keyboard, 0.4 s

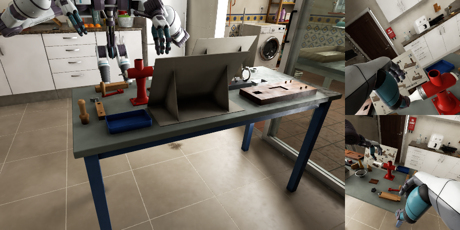R -482 147 1220, 29 94 20, 38 8 -92, 46, tips 22 25 153, 34 91 155, 9 91 155. L -50 209 1036, 7 96 -26, -40 26 88, 56, tips 21 -20 153, 33 -96 155, 9 -96 155. Base. Camera 1230, 1 47 88, 100 -1 0

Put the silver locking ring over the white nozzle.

L> a2 r45 w63 i1 j4
